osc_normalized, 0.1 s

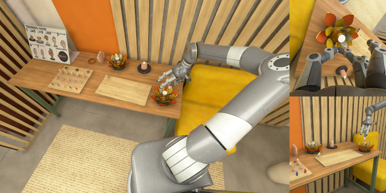R 558 -149 171, 0 32 -95, -6 95 32, 0, tips 0 -12 175, 30 96 176, 0 8 178, -30 94 176. Base. Head -10 56. Camera 10 143 882, 55 -10 -83, -17 -98 0

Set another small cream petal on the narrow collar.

[-0.013, -0.002, -0.066, 0.014, 0.006, 0.014, 1.00, 0.000, 0.000, 0.000, 0.000, 0.000, 0.000, 0.000, 0.000, 0.000, 0.000, 0.000, 0.000, 0.000, 0.000, 0.000, 0.000, 0.000]
